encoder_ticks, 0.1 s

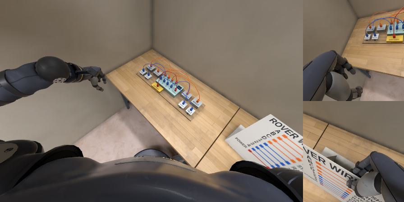R joints 102 108 -123 58 121 -63 -7, 222 -725 1009, -7 58 -81, 66 -58 -47, 0, tips 17 41 124, 22 53 125, 4 52 125, -12 50 122, -28 50 109. L joints 50 80 -52 138 55 -69 61, 432 270 1134, 0 -9 -100, -100 0 0, 18, tips 15 -24 124, 15 -70 126, 6 -44 74, -10 -40 66, -21 -39 59. Torso joints 847. Base. Camera 119 4 1542, 51 4 -86, 8 -100 0
3210,3280,643,2702,3424,1327,1973,0,17,41,124,22,53,125,4,52,125,-12,50,122,-28,50,109,2611,2957,1460,3615,2678,1258,2745,18,15,-24,124,15,-70,126,6,-44,74,-10,-40,66,-21,-39,59,847,0,0,2048

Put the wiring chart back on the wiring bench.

3168,3361,764,2834,3338,1327,2024,0,19,74,106,19,35,116,5,42,119,-11,44,120,-27,50,109,2611,2960,1460,3615,2680,1260,2744,18,15,-24,124,14,-69,125,6,-44,73,-10,-41,66,-21,-39,59,846,0,0,2048
